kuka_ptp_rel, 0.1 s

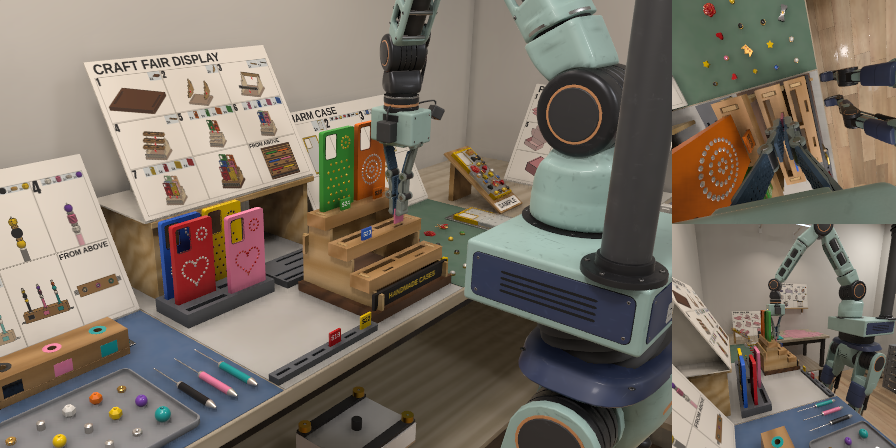R joints 3 30 -19 116 16 36 58, 439 -140 162, 0 -1 -100, -100 0 0, 3. Torso joints 440. Base. Camera -320 854 575, 64 -69 -34, -73 -68 0

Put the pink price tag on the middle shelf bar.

PTP_REL {A1 0.01, A2 0.16, A3 0.07, A4 -0.02, A5 0.07, A6 -0.15, A7 0.00}
GRIP(0.0)
